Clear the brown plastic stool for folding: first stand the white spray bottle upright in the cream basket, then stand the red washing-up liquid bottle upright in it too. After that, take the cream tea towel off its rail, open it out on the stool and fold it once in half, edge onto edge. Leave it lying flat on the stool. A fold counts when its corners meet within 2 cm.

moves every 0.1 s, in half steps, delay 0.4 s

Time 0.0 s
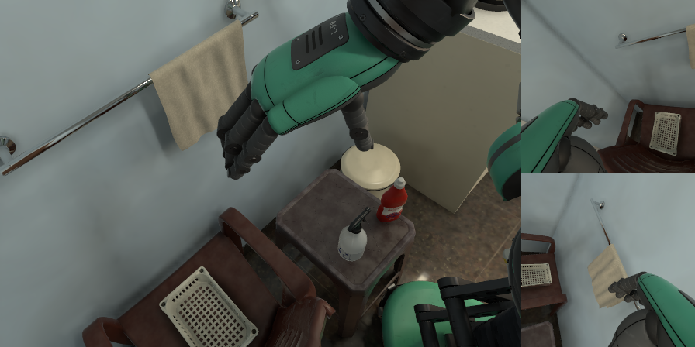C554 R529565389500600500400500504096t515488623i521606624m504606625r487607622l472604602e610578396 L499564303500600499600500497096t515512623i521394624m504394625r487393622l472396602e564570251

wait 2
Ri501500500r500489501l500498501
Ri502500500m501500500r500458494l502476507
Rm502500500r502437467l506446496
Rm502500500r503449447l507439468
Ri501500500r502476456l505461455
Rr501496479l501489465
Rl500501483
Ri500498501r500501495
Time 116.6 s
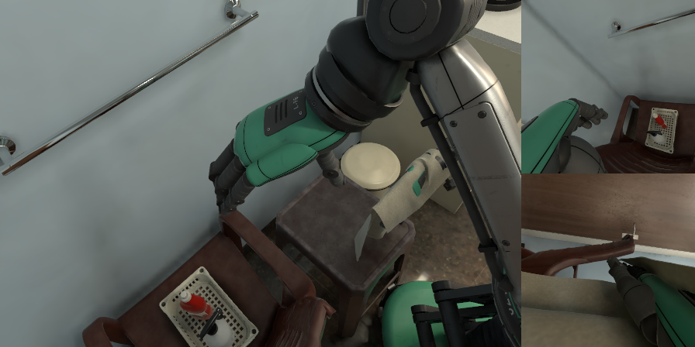C554 R551704369411545509478475406029t556604574i526641600m505653602r483645597l461623585e669675347 L494579303504600500600496497096t515512623i521394624m504394625r487393622l472396602e554585249

hold
hold
hold
hold
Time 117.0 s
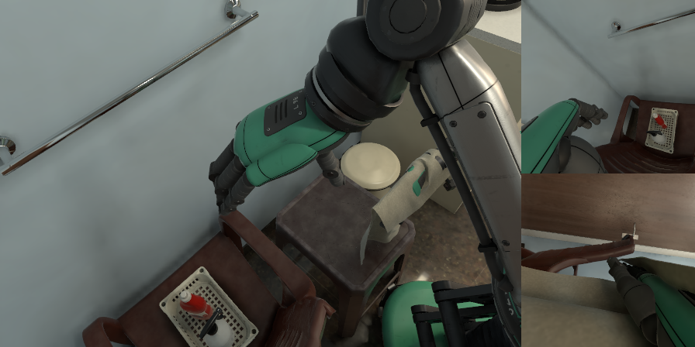C554 R551704369411545509478475406029t556604574i526641600m505653602r483645597l461623585e669675347 L494579303504600500600496497096t515512623i521394624m504394625r487393622l472396602e554585249

hold
hold
hold
hold
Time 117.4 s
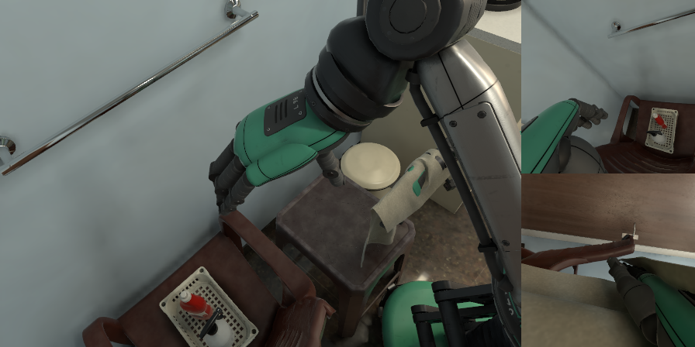C554 R551704369411545509478475406029t556604574i526642600m505653602r483645597l461623585e669675347 L494579303504600500600496497096t515512623i521394624m504394625r487393622l472396602e554585249

hold
hold
hold
hold
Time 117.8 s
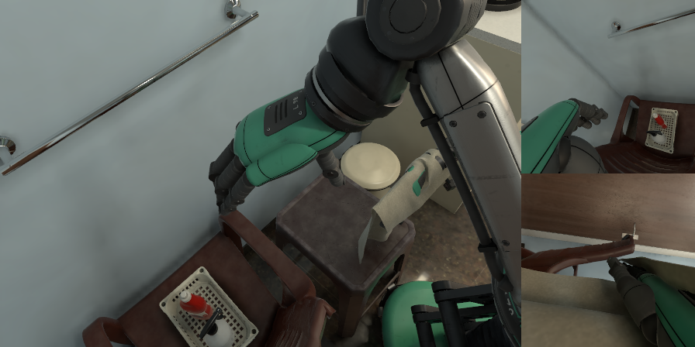C554 R551704369411545509478475406029t556604574i526642600m505653602r483645597l461623585e669675347 L494579303504600500600496497096t515512623i521394624m504394625r487393622l472396602e554585249

hold
hold
hold
hold
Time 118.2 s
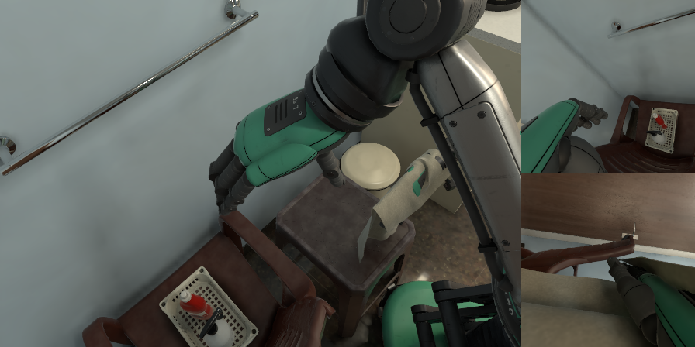C554 R551704369411545509478475406029t556604574i526642599m505653602r483645597l461623585e669675347 L494579303504600500600496497096t515512623i521394624m504394625r487393622l472396602e554585249

Ri501502497
hold
hold
R509500505
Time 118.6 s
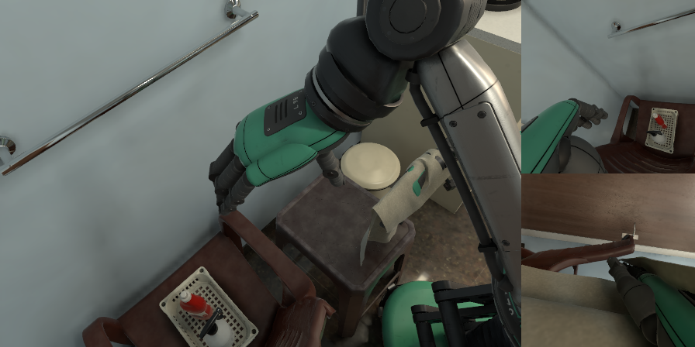C554 R551704369411545509478475406029t556604574i526642599m505653602r483645597l461623585e669675347 L494579303504600500600496497096t515512623i521394624m504394625r487393622l472396602e554585249

R517502511
R528504520497500500500
R534506527
R540506530496500499500e508486493
